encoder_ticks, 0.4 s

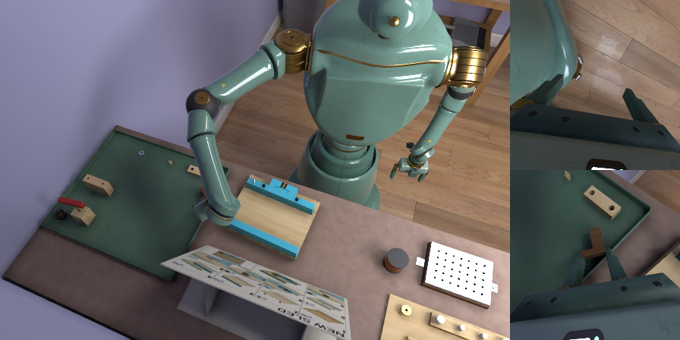R joints 99 49 -105 77 136 -140 -141, 485 -440 852, -44 -41 -80, -68 73 0, 39. L joints -30 23 -21 77 12 -34 36, 21 302 416, 0 0 -100, 0 100 0, 110. Torso joints 245. Base. Camera 975 -176 1871, -52 -12 -85, -17 99 -3
3173,2605,855,2924,3598,460,441,39,1701,2310,1810,2920,2187,1659,2463,110,245,0,0,2048

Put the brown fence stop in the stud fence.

3267,2668,843,2990,3697,485,564,29,1700,2310,1811,2920,2186,1658,2463,110,245,0,0,2048
